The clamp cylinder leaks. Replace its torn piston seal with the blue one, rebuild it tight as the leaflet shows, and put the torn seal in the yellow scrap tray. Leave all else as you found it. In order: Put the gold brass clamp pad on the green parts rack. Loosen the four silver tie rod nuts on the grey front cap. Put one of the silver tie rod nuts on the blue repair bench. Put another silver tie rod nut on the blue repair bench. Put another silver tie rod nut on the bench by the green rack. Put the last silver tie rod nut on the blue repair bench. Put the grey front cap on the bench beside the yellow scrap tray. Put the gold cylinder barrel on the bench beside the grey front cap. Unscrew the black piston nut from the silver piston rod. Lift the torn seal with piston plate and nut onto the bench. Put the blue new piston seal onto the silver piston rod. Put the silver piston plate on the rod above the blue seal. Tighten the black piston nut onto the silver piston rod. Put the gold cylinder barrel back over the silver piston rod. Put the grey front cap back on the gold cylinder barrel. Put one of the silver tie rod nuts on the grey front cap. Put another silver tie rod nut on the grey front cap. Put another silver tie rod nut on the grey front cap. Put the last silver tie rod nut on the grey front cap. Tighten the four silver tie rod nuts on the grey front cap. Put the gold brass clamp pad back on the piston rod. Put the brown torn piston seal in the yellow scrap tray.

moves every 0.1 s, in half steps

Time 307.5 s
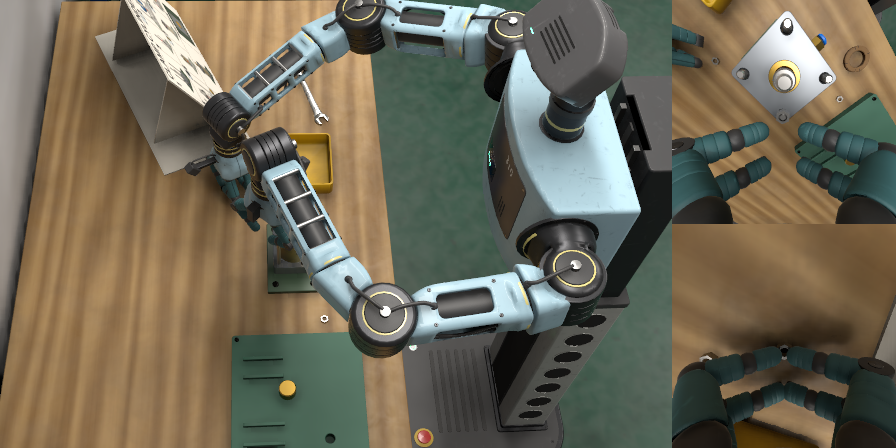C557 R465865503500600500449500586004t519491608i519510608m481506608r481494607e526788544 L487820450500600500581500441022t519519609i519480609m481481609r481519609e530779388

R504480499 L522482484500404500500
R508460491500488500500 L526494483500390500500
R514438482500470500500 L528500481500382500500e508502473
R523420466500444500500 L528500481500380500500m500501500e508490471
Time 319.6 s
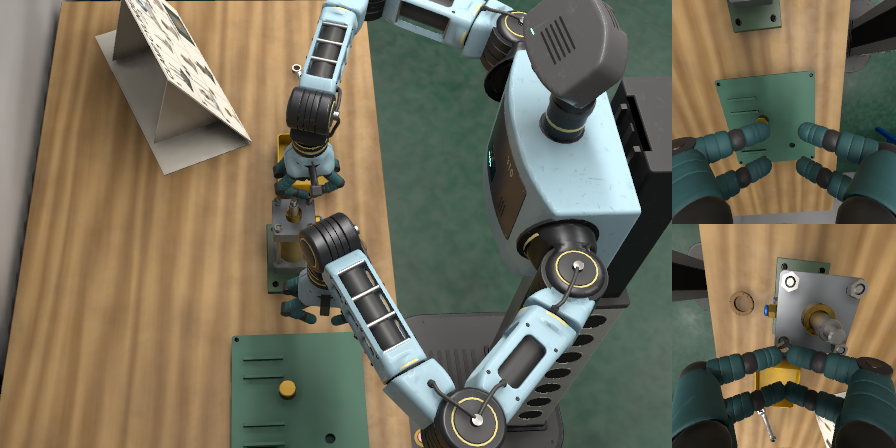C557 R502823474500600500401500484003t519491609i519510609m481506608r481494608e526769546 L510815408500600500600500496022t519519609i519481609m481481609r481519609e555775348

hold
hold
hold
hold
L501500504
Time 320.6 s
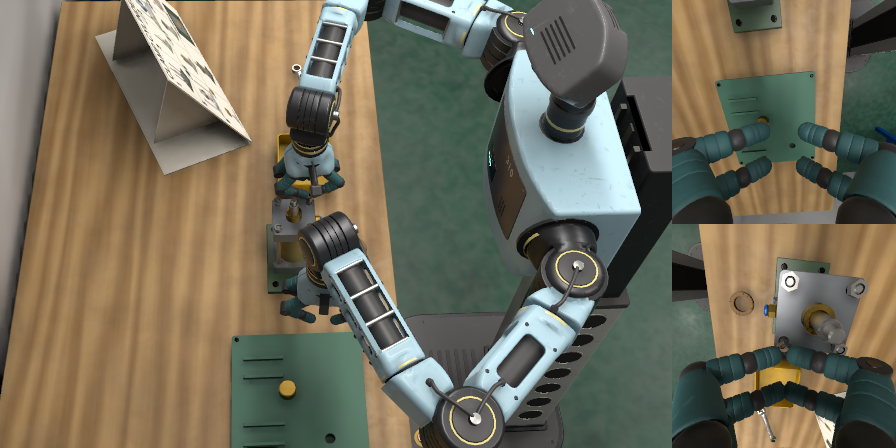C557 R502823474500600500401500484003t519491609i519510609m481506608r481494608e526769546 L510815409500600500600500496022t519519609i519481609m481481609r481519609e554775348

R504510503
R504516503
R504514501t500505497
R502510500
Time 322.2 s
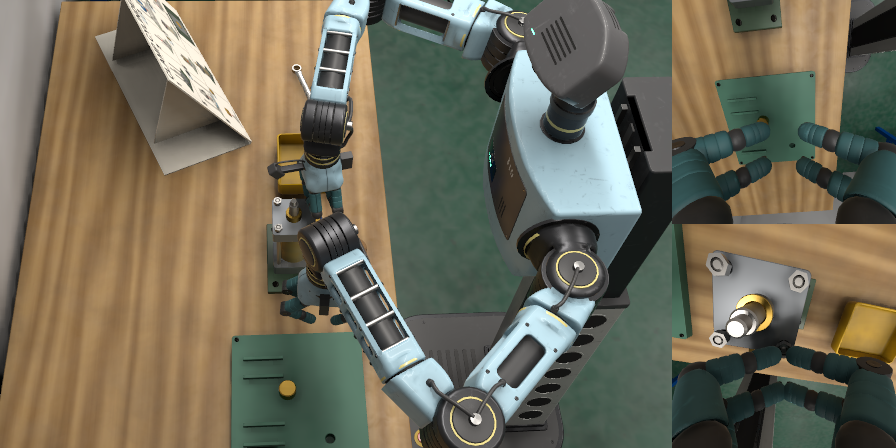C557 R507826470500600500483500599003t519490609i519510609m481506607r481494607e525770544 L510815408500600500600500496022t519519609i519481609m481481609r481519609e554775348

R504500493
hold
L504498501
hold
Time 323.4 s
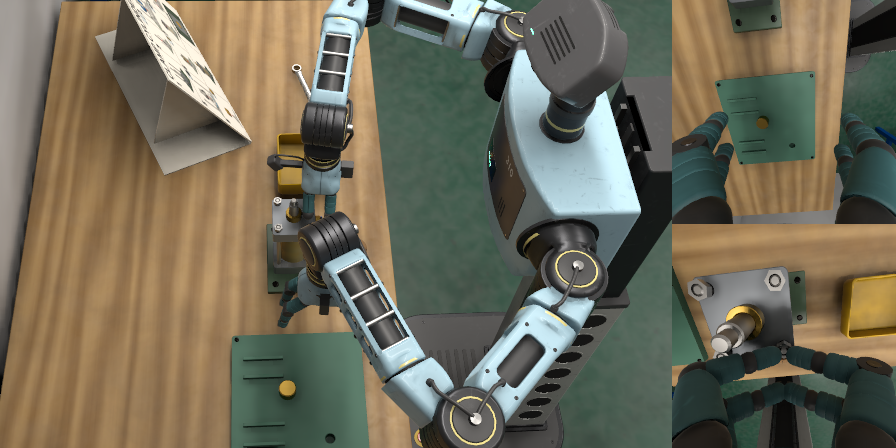C557 R508826469500600500504500600003t519491609i519510609m481506607r481494607e525770543 L510815408500600500600500496112t519565631i519436631m481436631r481564631e554775348

hold
Rt500504497i500493495m500497497r500503497 Lt500495500i500507500m500507500r500493500
Rt500501499i500498498m500500499r500500499 Lt500488500i500513500m500513500r500487500
Rt500499500i500501500m500503501r500497501 Lt500489500i500512500m500512500r500488500
Rt500496500i500504500m500505500r500495500 Lt500489500i500512500m500512500r500488500
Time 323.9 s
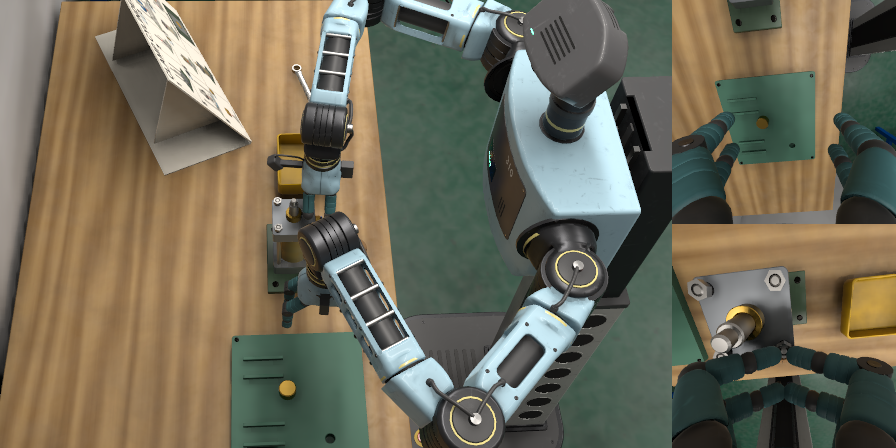C557 R508826469500600500504500600004t519490609i519510609m481507607r481493607e525770543 L510815408500600500600500496094t519555631i519445631m481445631r481555631e554775348

R504498501t500494500i500506500m500506500r500494500 Lt500489500i500512500m500512500r500488500
R502484500i500504500m500507501r500493501 Lt500498500i500502500m500502500r500498500
R501468504500496500500t500498500 L501498504500498500500t500497500i500507500m500507500r500493500
R500458520500472500500e509482518 L499492516500486500500t500497500i500504500m500504500r500496500
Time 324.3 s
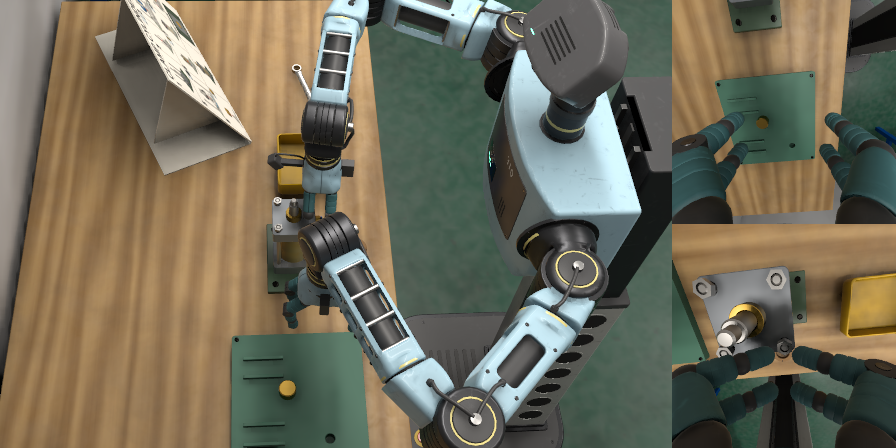C557 R508824469500600500504500600014t519485609i519515609m481514608r481486608e525769543 L510815408500600500600500496079t519548632i519453631m481453631r481547631e554775348

R498460540500444500500m500501501r500498501e516482534 L495484534500470500500
R495470562500414500500 L488472561500448502500t500497500m500501500
R495480576500396500500m500500501r500500501 L480464586500428502500i500505500m500505500r500495500
R495486585500386500500 L475464609500406500500i500501500m500501500r500499500
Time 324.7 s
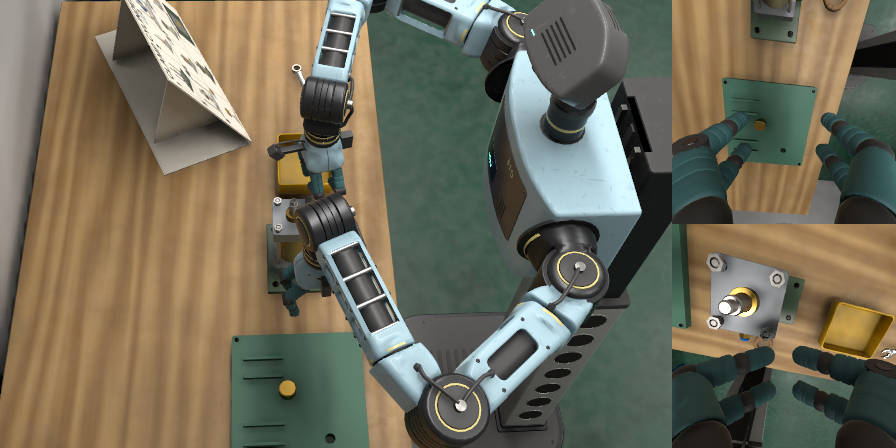C557 R507818477499600500463500593014t519485609i519515609m481515609r481485609e529767551 L507811416500600500598500521070t519544632i519458631m481458631r481542631e548773354

R495486585500382498500 L473470623500390500500t500497500i500505500m500505500r500495500
R493486584500380498500 L471480633500382500500t500499500i500498500m500498500r500502500
R493488582502380500500 L470490635500378502500
R493488582502380500500 L471498633500380502500
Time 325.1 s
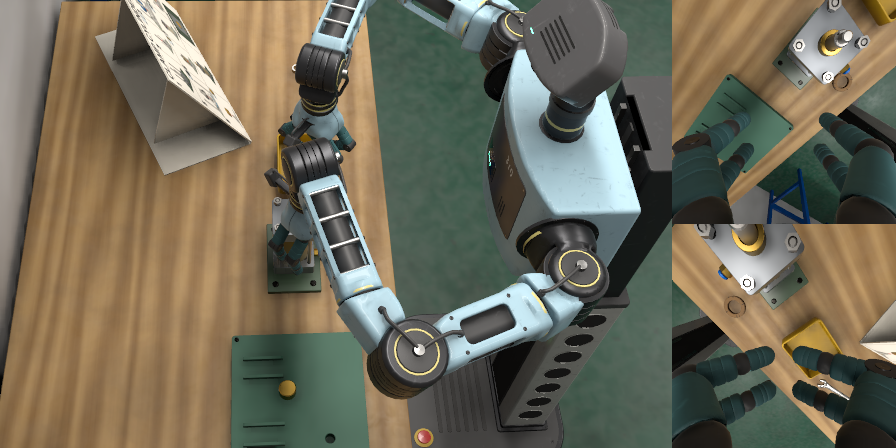C557 R505816491500600499412500547014t519485609i519515609m481515609r481485609e535769562 L502807438501600499564500577068t519543632i519459631m481459631r481541631e536769372

R496488581502382500500e543504550 L471500629501382504500
R494486576502388500500e542498543 L475506613501396504500
R496488569502398500500 L479512594502414502500e481492590
R497490556502414500500 L488526559502446502500e491498555
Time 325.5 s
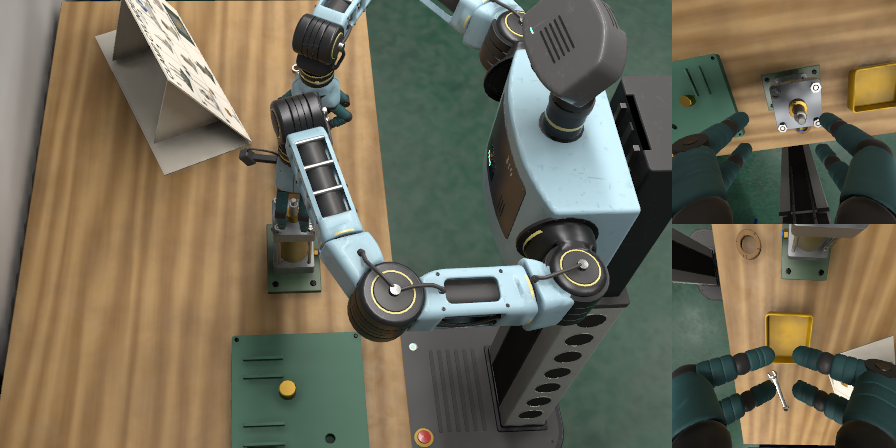C557 R504814505499600499402499482014t519485609i519515609m481515609r481485609e543769570 L497808458501600499506501600069t519543632i519457631m481457631r481543631e530767391

R497492544502430500500 L494532527502472502500e495508525
R498494530502450500500 L499528504e500510500
R500494518502466500500 Le498510500
hold
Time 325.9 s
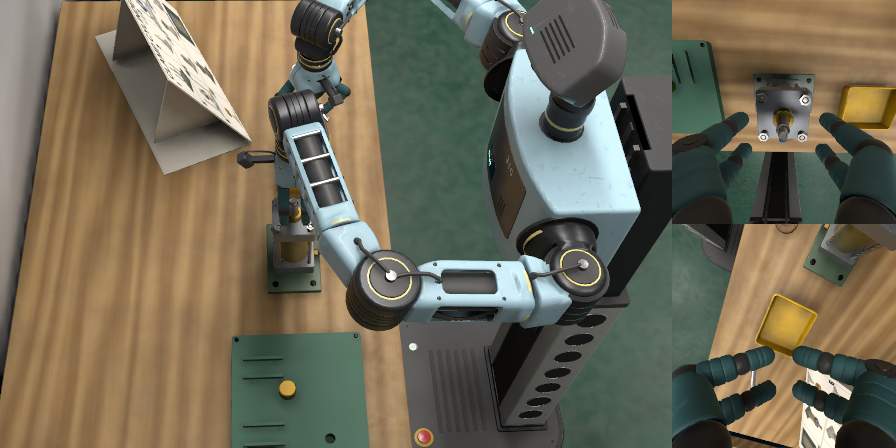C557 R503813512500600500413499450014t519485609i519515609m481515609r481485609e547770574 L496813462500600500493500600069t519543632i519457631m481457631r481543631e529768394

hold
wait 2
R502498498500500500500
hold
hold
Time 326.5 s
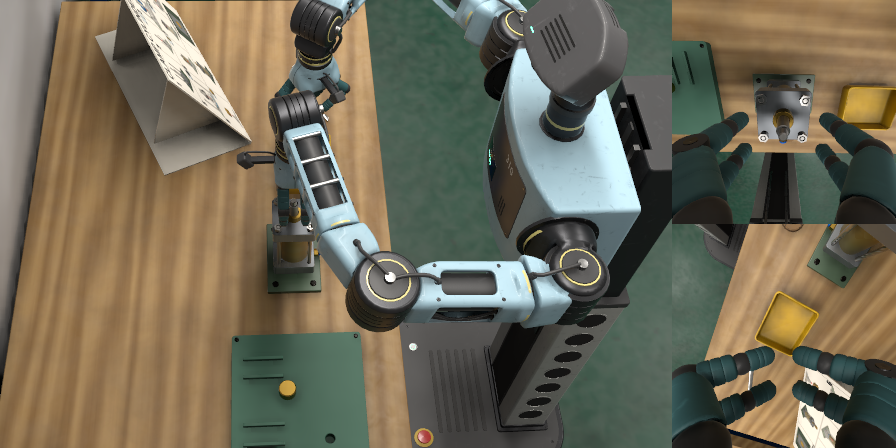C557 R503813512500600500415500447014t519485609i519515609m481515609r481485609e547769574 L496813462500600500494500600069t519543632i519457631m481457631r481543631e529768394

hold
R503500496
L503498496
L503498495
hold
R502498498
hold
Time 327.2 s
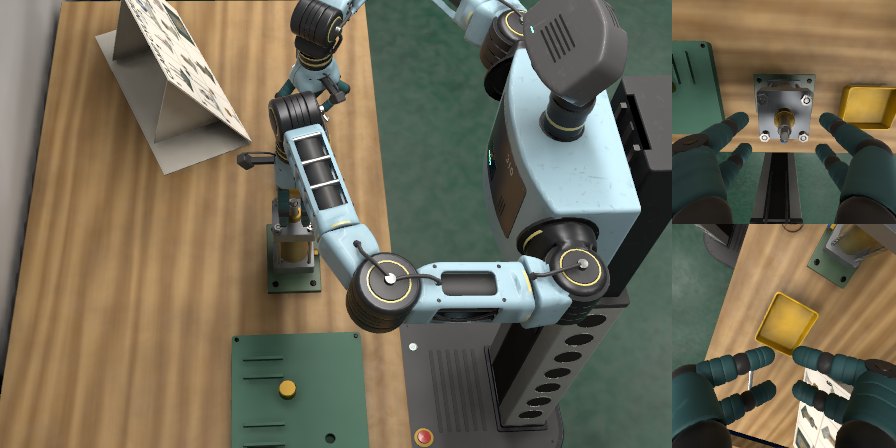C557 R503813512500600500415500447014t519485609i519515609m481515609r481485609e547769574 L496812462500600500494500600069t519543632i519457631m481457631r481543631e529768393

hold
L502512498
L504526499
L505544497
L505552497
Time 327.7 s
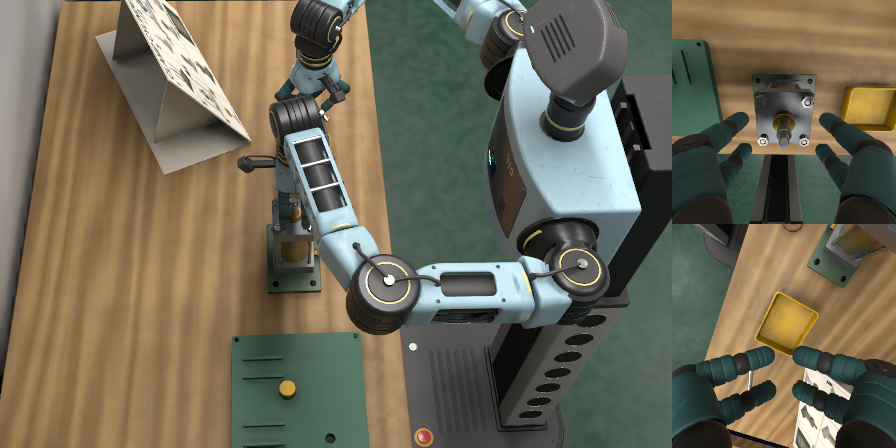C557 R503813512500600500415500447014t519485609i519515609m481515609r481485609e547769574 L496816462500600500494500600069t519543632i519457631m481457631r481543631e529770393

L503548496
L498538500
L468522506
L436510513
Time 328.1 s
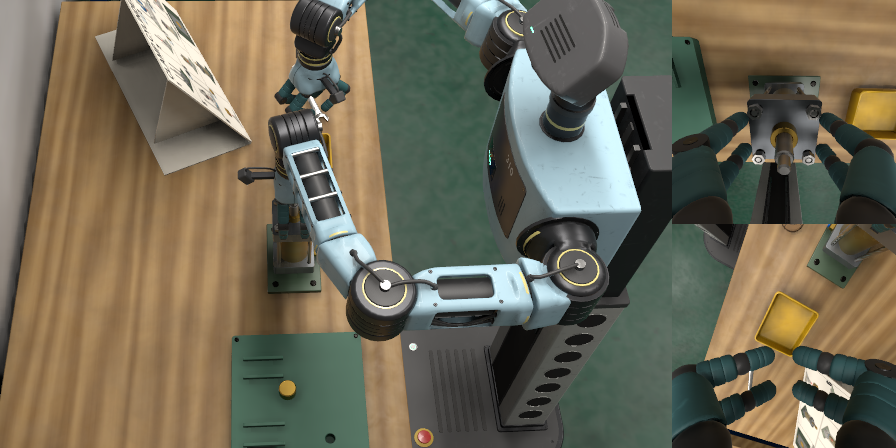C557 R503813512500600500415500447014t519485609i519515609m481515609r481485609e547769574 L495823462500600500494500600069t519543632i519457631m481457631r481543631e529773393

L410502510
L405500503
L433500480
L469500463m500508501
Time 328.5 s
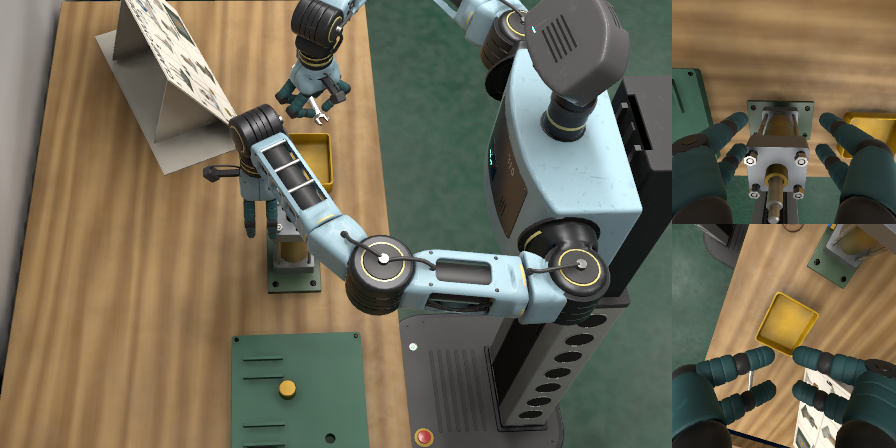C557 R503813512500600500415500447014t519485609i519515609m481515609r481485609e547769574 L481824463501600500493500600070t519543632i519456631m481454631r481543631e528773403

L526498464
L570498478m500502500
L597496493
L610500500m500499500
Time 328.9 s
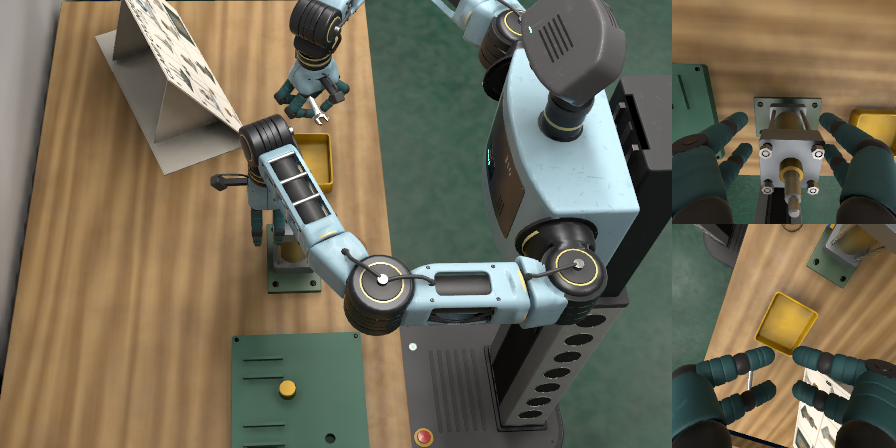C557 R503813512500600500415500447014t519485609i519515609m481515609r481485609e547769574 L487824459499600500493500600070t519543632i519457631m481458631r481549631e529773394

L610498500m500499500r500492501
L610502502r500494501
L614500501t499491500i500508500m500508500r500492500
L609500504t500485499i500523497m500523497r500473498
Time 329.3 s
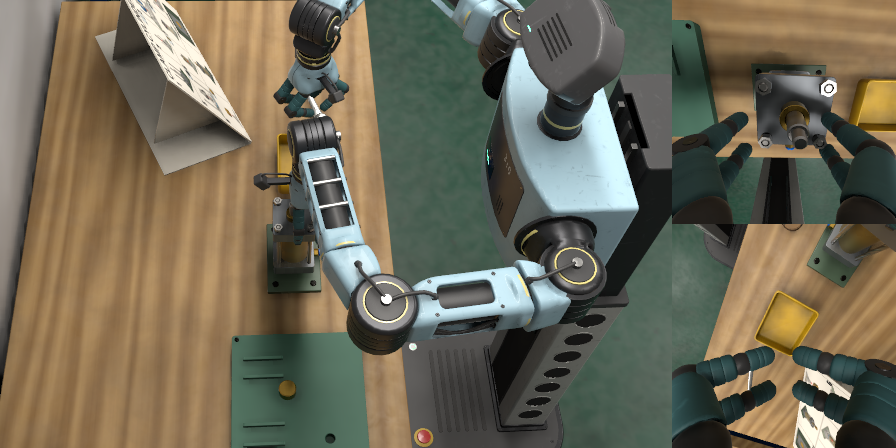C557 R503813513500600500415500447014t519485609i519515609m481515609r481485609e547769574 L505823460499600500493499600069t519544631i519458631m481458631r481544631e530773386

L574502519t500478497i500533493m500533493r500466494
L542502533t497494500i500492500m500492500r500506500
L482500527i500481502
L436500515i500478502r500521502
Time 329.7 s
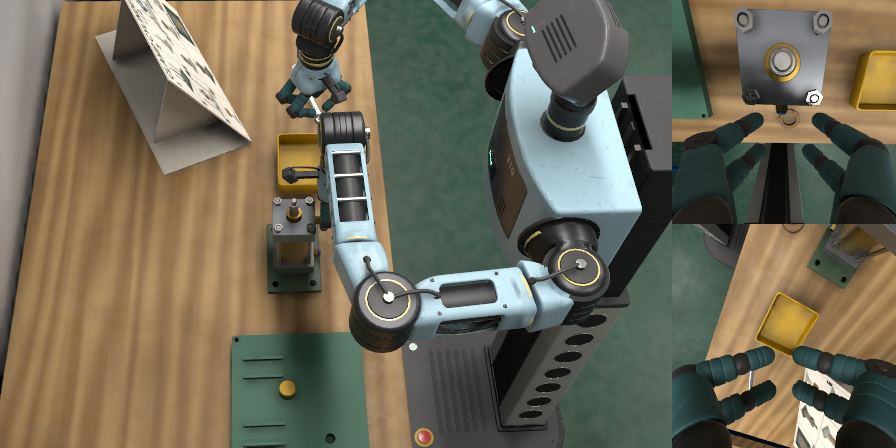C557 R504813512499600500415499447014t519485609i519515609m481515609r481485609e547769574 L513824464499600500493500600056t519538631i519467631m481467631r481533631e530774389

L405500503i500490500
L391500496
L389502495i500505501
L395500493i500504501
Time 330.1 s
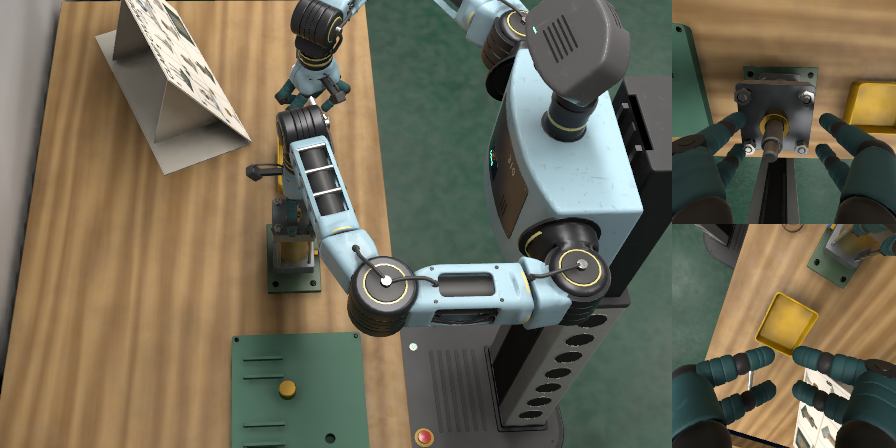C557 R503813512500600500415500447014t519485609i519515609m481515609r481485609e547769574 L500824464502600499493501600071t518542631i519455631m481452631r481543631e529773395

L395500495
L402500492i500508500m500504500
L433500476i500503500m500504500
L471498461
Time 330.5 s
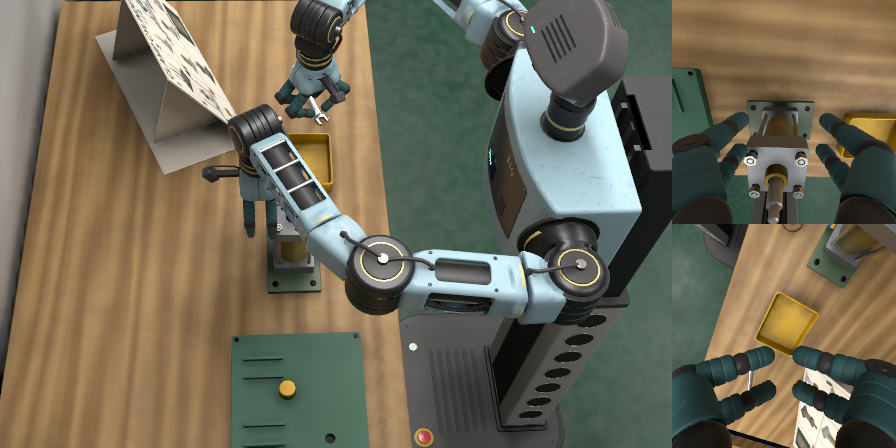C557 R503813512500600500415500447014t519485609i519515609m481515609r481485609e547769574 L481824462502600500493501600068t518542631i519458631m481455631r481543631e528773403

L526498464i500499500
L570498480m500500501
L597498493m500499500
L610500502
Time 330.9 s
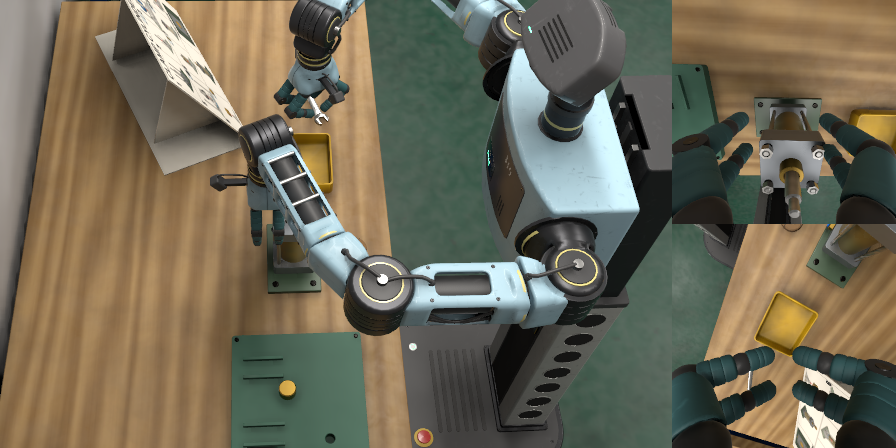C557 R503813512500600500415500447014t519485609i519515609m481515609r481485609e547769574 L485824459499600500493500600069t518542631i519457631m481458631r481549631e529773394

R504498499500500500500 L612498501m500499500r500492501
L610502502
L614500501r500496500
R507496495 L607500504t500497501r500490501
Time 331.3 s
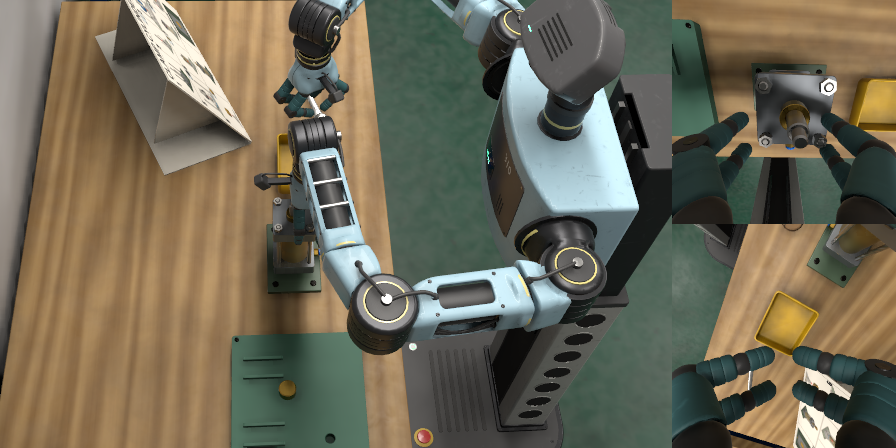C557 R503813513500600500415500447014t519485609i519515609m481515609r481485609e547769574 L505823460499600500493500600070t518544631i519457631m481457631r481545631e530773386

L573500521r500496500
L536502534t499491501r500501500
L479500530
L435500517t499500500
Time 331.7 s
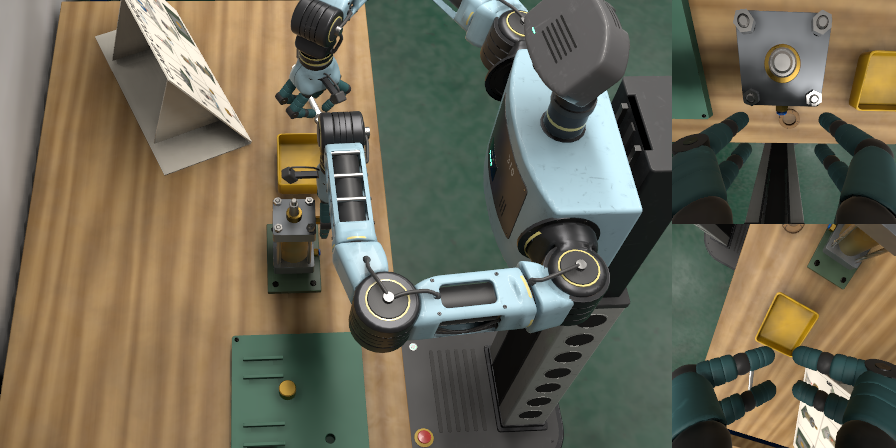C557 R504813512500600500415500447014t519485609i519515609m481515609r481485609e547769574 L513824464500600500493500600068t519542631i519457631m481457631r481542631e530774390

L408500501t500501500
L397500495
L393502494i500507501
L395500493
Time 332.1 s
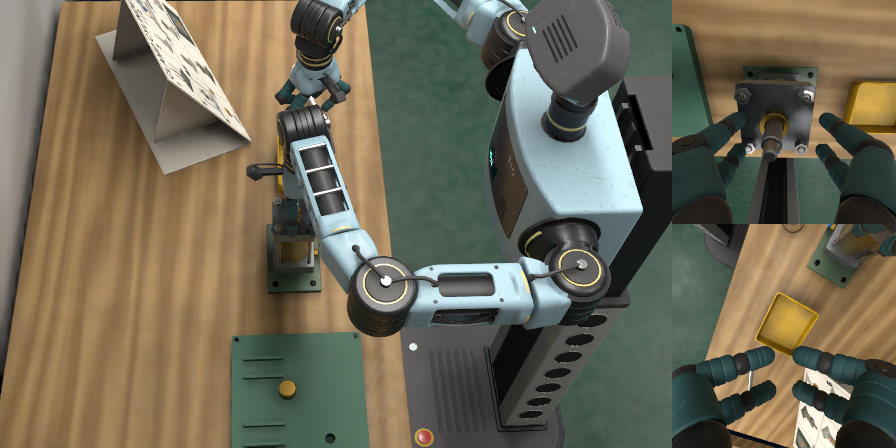C557 R504813512500600500415500447014t519485609i519515609m481515609r481485609e547769574 L497823464501600499493501600071t519542631i519456631m481450631r481543631e529773395

L393502494i500504500m500507500
L399500496m500505500
L431500496i500503500
Li500499500m500510501
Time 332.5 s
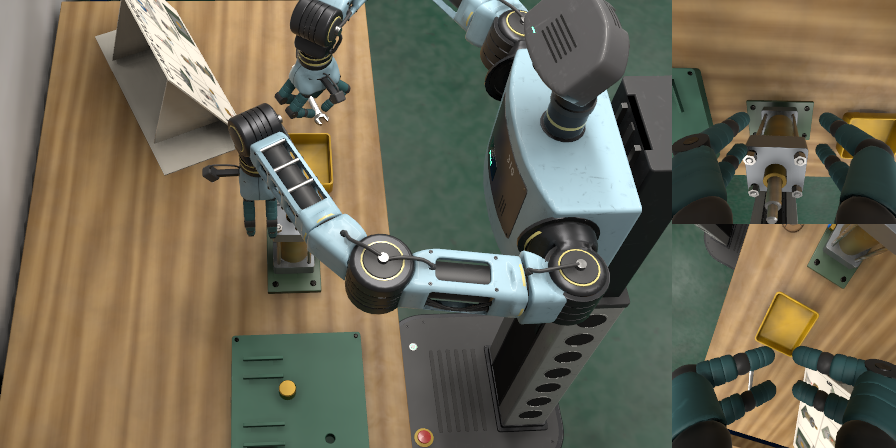C557 R503813512500600500415500447014t519485609i519515609m481515609r481485609e547769574 L482824463502600499493501600068t519542631i519458631m481452631r481543631e528773404

Lm500505500
Lm500501500
Lm500498500
Lm500498500
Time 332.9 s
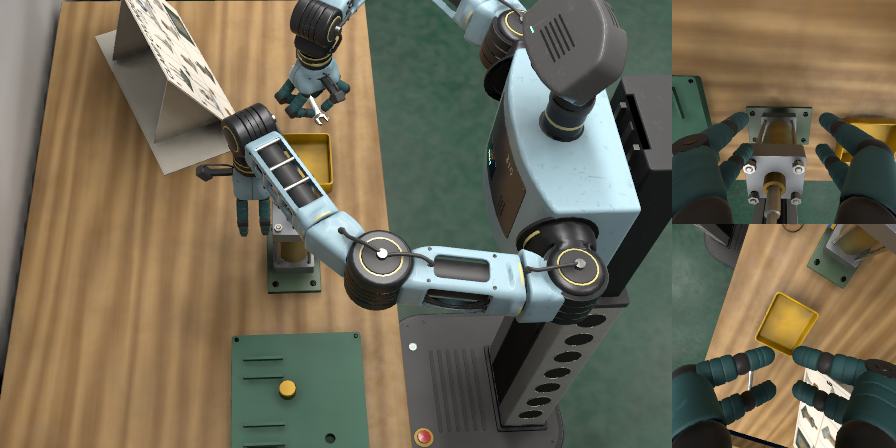C557 R503813512500600500415500447014t519485609i519515609m481515609r481485609e547769574 L479824463500600500494500600069t519542631i519457631m481459631r481543631e528773404

hold
L502500488
L504500468
L523498460
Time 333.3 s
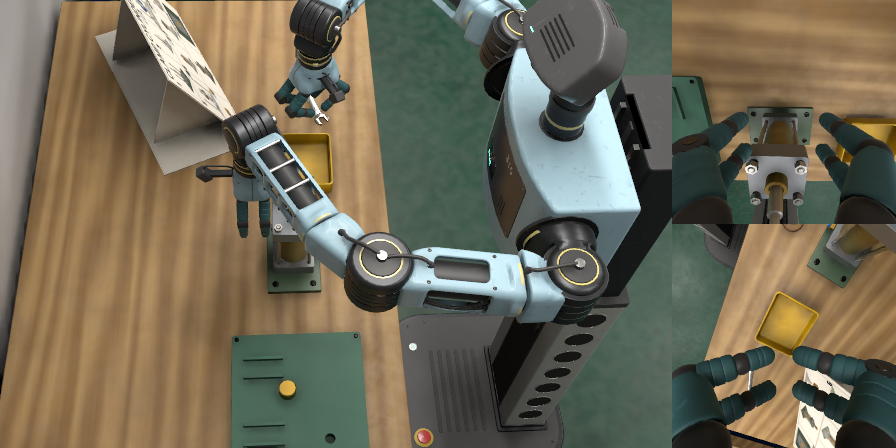C557 R503813513500600500415500447014t519485609i519515609m481515609r481485609e547769574 L479824462500600500494500600069t519542631i519457631m481457631r481543631e528773403

L555498470
L584498489
L602500501
L612500501r500493501
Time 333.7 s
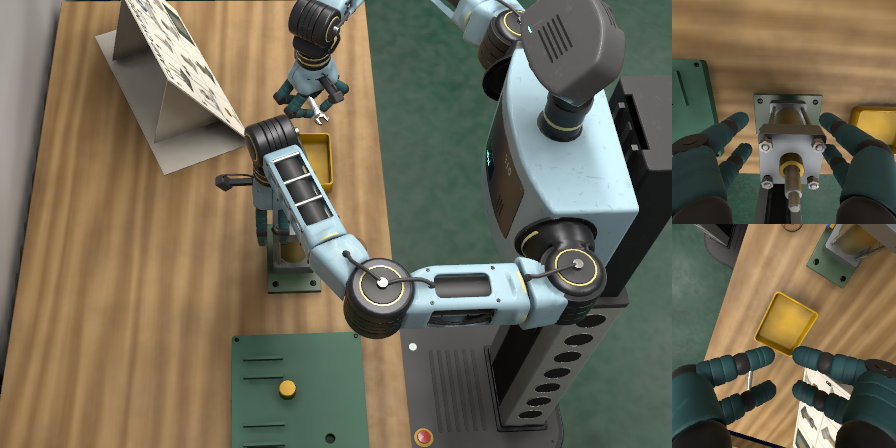C557 R503813512500600500415500447014t519485609i519515609m481515609r481485609e547769574 L489824459499600500493500600069t519542631i519457631m481457631r481548631e529773392

L612500501r500493501
L616502501r500494500
L616502501t499495500
L592502511r500493500
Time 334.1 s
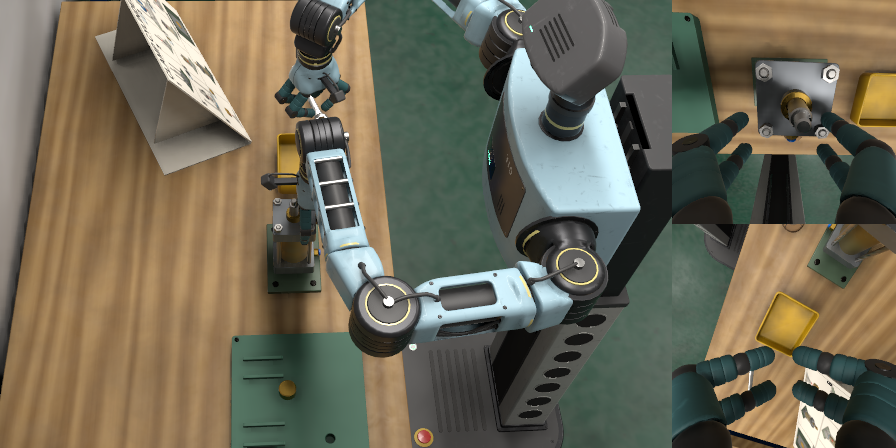C557 R503813512500600500415500447014t519485609i519515609m481515609r481485609e547769574 L505823460498600500493499600070t519544631i519457631m481457631r481544631e530773386

L557502530t498493500r500499500
L507500534t499492500r500502500
L456500524t500499500
L419500508t500501500
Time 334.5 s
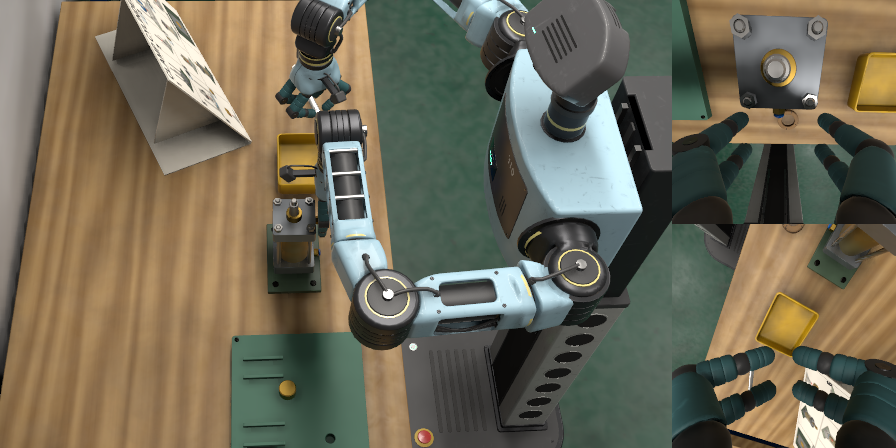C557 R504813512500600500415500447014t519485609i519515609m481515609r481485609e547769574 L513824464500600500493500600067t518541631i519457631m481457631r481542631e529774390

L403500496t500502500
L393500494
L395500495i500505500
L391500494i500504500
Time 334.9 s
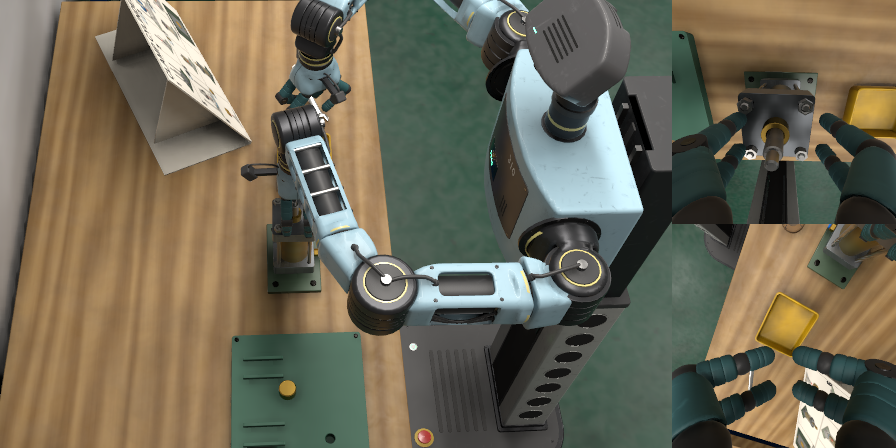C557 R504813512500600500415500447014t519485609i519515609m481515609r481485609e547769574 L495823464502600499493501600073t518543631i519454631m481453631r481543631e529773396

L391500494m500505500
L413500484i500506501m500504500
L446498464i500501500
L498500461m500508501
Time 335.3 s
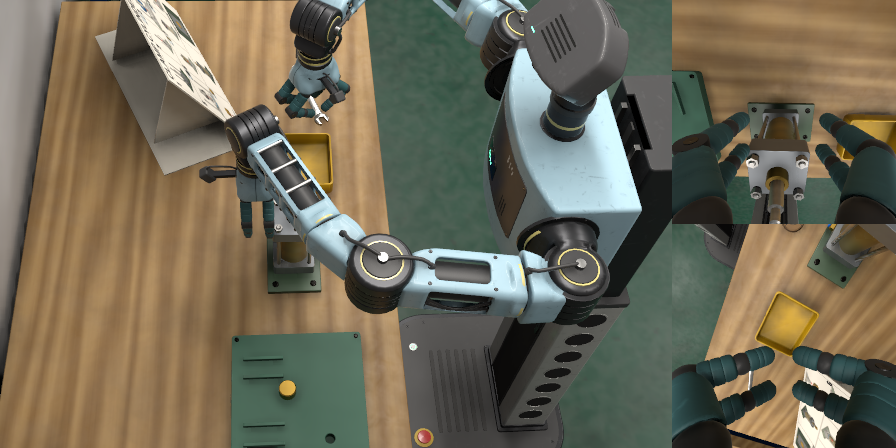C557 R503813513500600500415500447014t519485609i519515609m481515609r481485609e547769574 L480824462501600500493500600068t518543631i519458631m481456631r481543631e528773403

L549498471i500499500m500502500
L586498487i500499500m500499500
L602498499
L612500501r500493501
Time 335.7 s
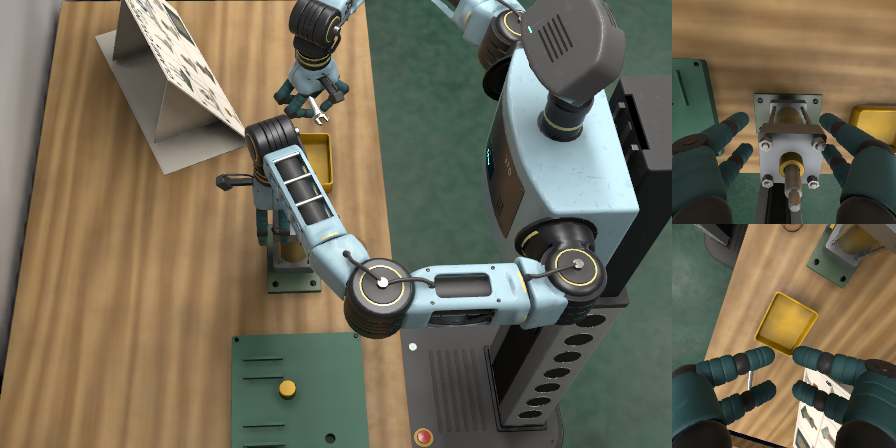C557 R503813512500600500415500447014t519485609i519515609m481515609r481485609e547769574 L490824459499600500493500600069t518543631i519457631m481458631r481548631e529773392

L610500500r500493501
L616502503
L616502501t499495500r500493500
L592500511r500493500
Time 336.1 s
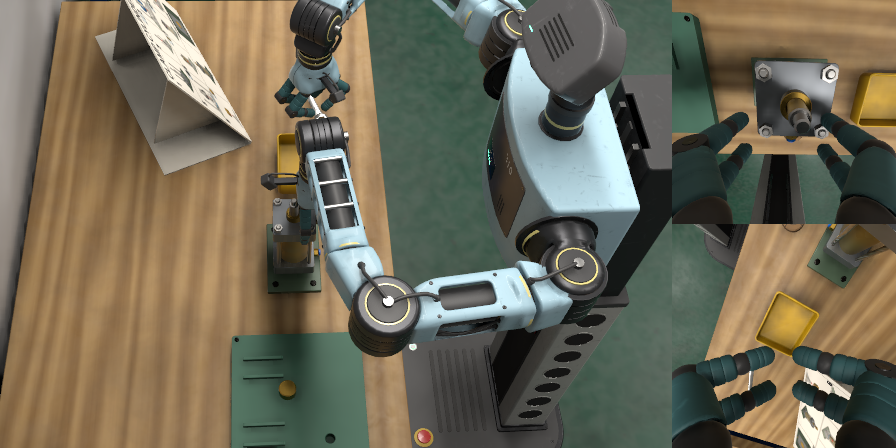C557 R504813512500600500415500447014t519485609i519515609m481515609r481485609e547769574 L507823460498600501492499600073t520547631i519457631m481458631r481543631e530773386

L561502531t499494501r500499500
L507498534t499492501r500501500
L456500524t500499500r500502500
L419500508t500502500
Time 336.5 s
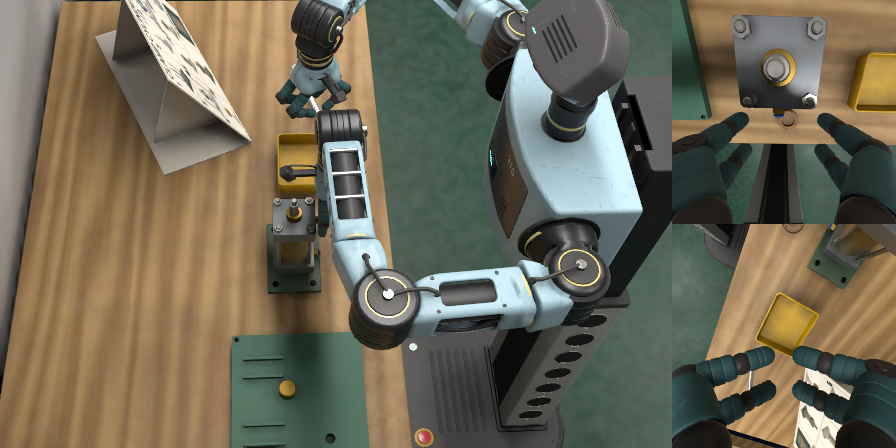C557 R504813512500600500415500447014t519485609i519515609m481515609r481485609e547769574 L511823464500600500494500600067t518541631i519457631m481457631r481542631e529774390

L403500496
L393500494
L395502495i500505501
L391500494
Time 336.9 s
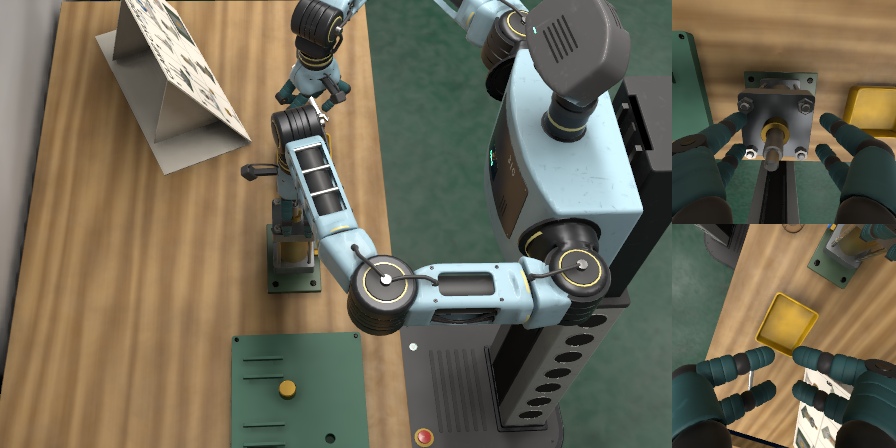C557 R504813512500600500415500447014t519485609i519515609m481515609r481485609e547769574 L497823464501600499493501600071t518543631i519456631m481451630r481543631e529773396

L391500494i500505501m500505501
L413500484i500507500m500504500
L446500464i500502500
L498500461i500499500m500508501
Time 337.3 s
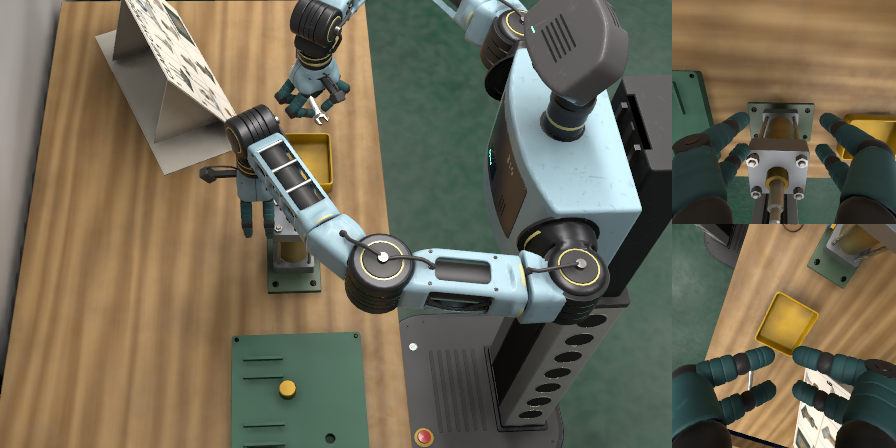C557 R503813513500600500415500447014t519485609i519515609m481515609r481485609e547769574 L480824462501600500493501600068t518543631i519459631m481456631r481543631e528773403

L549498471m500502500
L584496487m500499500
L602498499
L612500501r500493501
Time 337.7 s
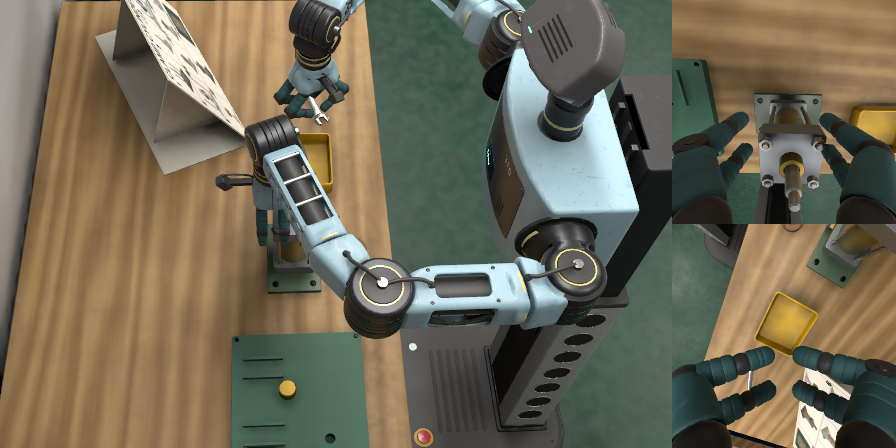C557 R503813512500600500415500447014t519485609i519515609m481515609r481485609e547769574 L489824459499600500493500600069t518543631i519457632m481458631r481548631e529773392

L610500500r500494501
L616502503r500495500
L616502501t499495500
L594500511r500493500
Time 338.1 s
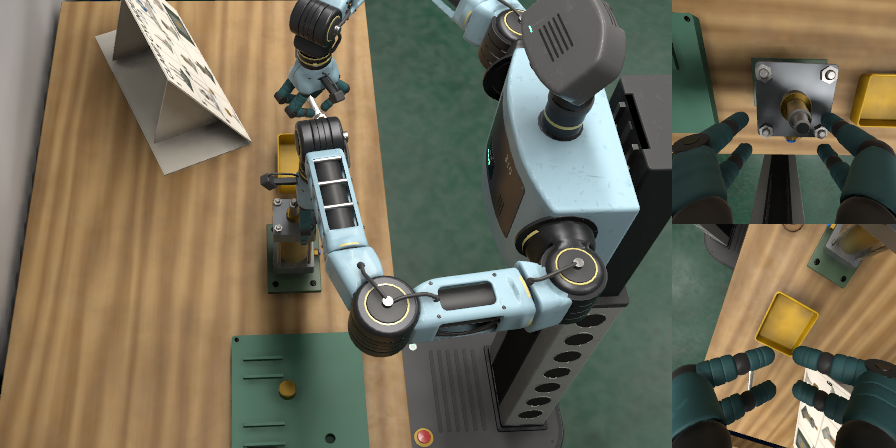C557 R503813512500600500415500447014t519485609i519515609m481515609r481485609e547769574 L507823460498600501492499600073t520547631i519457632m481457631r481543631e530773386

L561502531t498494500r500499500
L509500535t499492500r500501500
L454500523t500499500r500502500
L417500507
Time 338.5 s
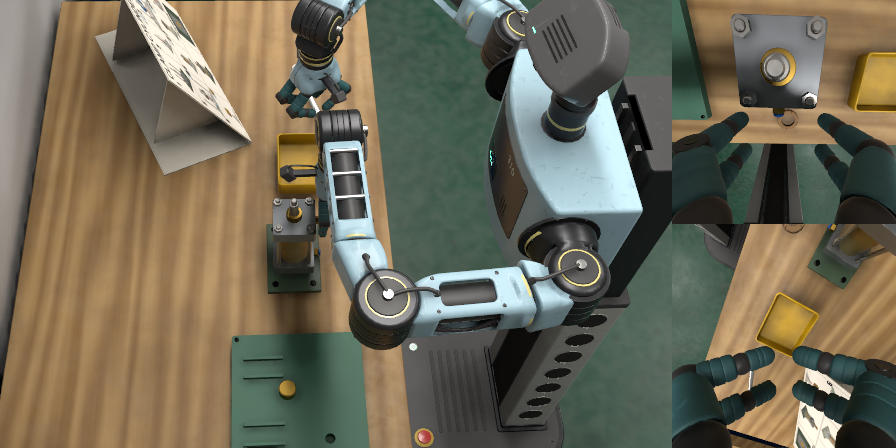C557 R504813512500600500415500447014t519485609i519515609m481515609r481485609e547769574 L512824464500600500494500600067t518541631i519457631m481457631r481542631e529774390

L401500496t500502500
L393500494i500506500
L395502495i500505500
L391500494i500504500
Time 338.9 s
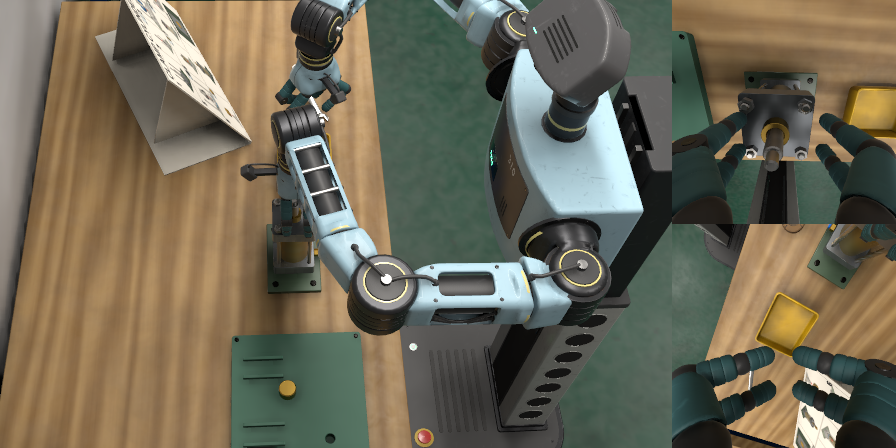C557 R504813512500600500415500447014t519485609i519515609m481515609r481485609e547769574 L497823464501600499493501600071t518542631i519455631m481451631r481543631e529773396

L391500494i500506500m500505500
L413500494i500507500
L444498495i500501500m500506501
Lm500508501
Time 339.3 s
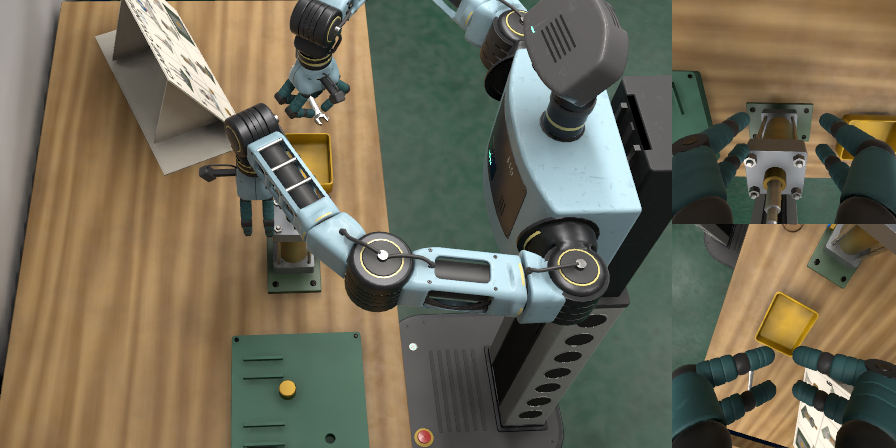C557 R503813512500600500415500447014t519485609i519515609m481515609r481485609e547769574 L480824463502600500493500600068t518543631i519459631m481456631r481543631e528773405

Li500498500m500502500
hold
Lm500499500
L502500498m500499500
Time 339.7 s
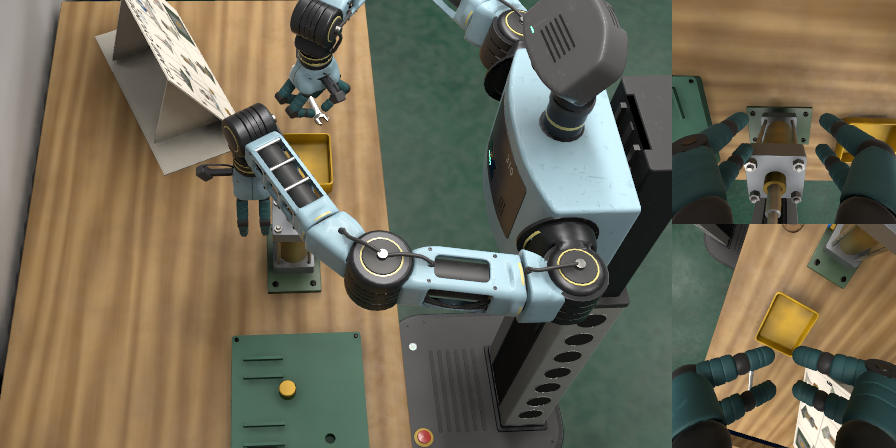C557 R504813512500600500415500447014t519485609i519515609m481515609r481485609e547769574 L479823463500600500494500600069t518543631i519457631m481458631r481543631e528773404

hold
hold
L502500498
hold
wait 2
